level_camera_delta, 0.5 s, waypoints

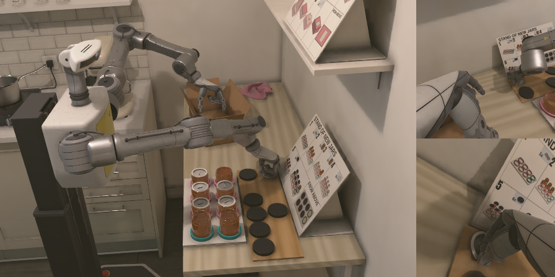R 197 1087 1546, 0 100 0, 97 0 -23, 0, tips 18 42 123, 19 57 124, 7 47 80, -11 44 71. L -28 873 1752, 4 94 -34, -99 0 -12, 55, tips 11 -2 134, 16 -100 136, 7 -47 80, -11 -44 71. Base. Camera 1101, -3 50 86, 100 5 0

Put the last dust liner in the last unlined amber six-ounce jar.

R482473496499500500501t503525487i505479485m500500494r500500495 L500500500500500500501t500501500i500500500m500500500r500500500 B500500500
